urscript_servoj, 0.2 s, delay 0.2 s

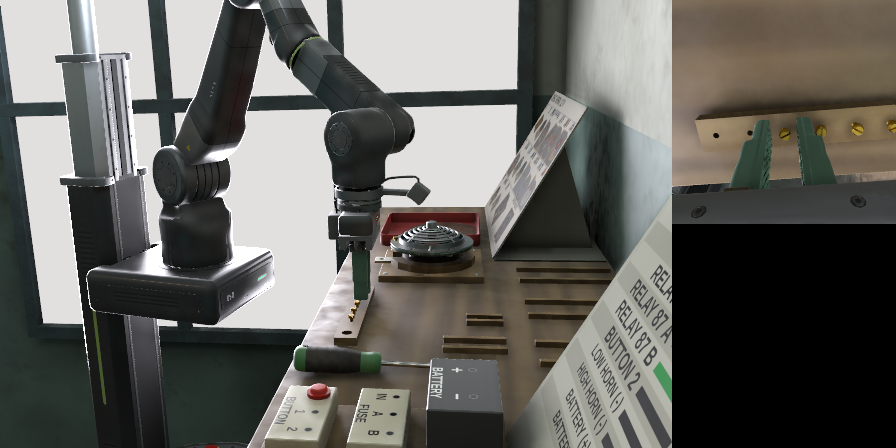R joints 24 43 81 0 57 -37, 519 -272 31, 0 0 -100, 23 -97 0, 19. Torso joints 424. Base. Camera 893 -1253 378, -38 90 -23, 92 38 -4
servoj([0.4112, 0.7441, 1.4081, -0.0009, 0.9869, -0.6431])
rq_move(212)
set_torso([0.424])
set_base([0.000, 0.000, 0.0000])

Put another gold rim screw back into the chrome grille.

servoj([0.4117, 0.7489, 1.4092, -0.0003, 0.9816, -0.6438])
rq_move(255)
set_base([0.000, 0.000, -0.0001])
